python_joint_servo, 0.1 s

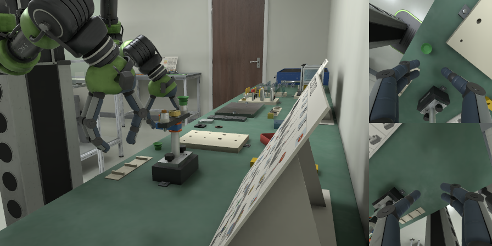R joints 19 -15 121 40 -96 109, 382 -250 161, 0 1 -100, -50 -87 0, 40, tips 0 -29 145, 12 28 147, -12 28 147. L joints -38 -32 122 -35 -77 -108, 275 140 97, -4 -3 -100, 87 50 -5, 42, tips 0 30 145, 12 -29 146, -12 -29 146. Torso joints 816. Base. Camera 711 -693 313, -39 89 -23, 92 39 -3
right.servo_j([0.331, -0.256, 2.109, 0.692, -1.669, 1.897])
right.gripper.move(0.040)
right.move_thumb(0.000, -0.029, 0.145)
right.move_index(0.012, 0.028, 0.147)
right.move_middle(-0.012, 0.028, 0.147)
left.servo_j([-0.661, -0.551, 2.130, -0.613, -1.341, -1.889])
left.gripper.move(0.042)
left.move_thumb(0.000, 0.030, 0.145)
left.move_index(0.012, -0.029, 0.146)
left.move_middle(-0.012, -0.029, 0.146)
torso.move(0.816)
base.move(0.000, 0.000, 0.000)

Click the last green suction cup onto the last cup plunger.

right.servo_j([0.331, -0.254, 2.109, 0.690, -1.669, 1.897])
left.servo_j([-0.685, -0.603, 2.022, -0.657, -1.229, -1.770])
left.move_thumb(0.000, 0.029, 0.145)
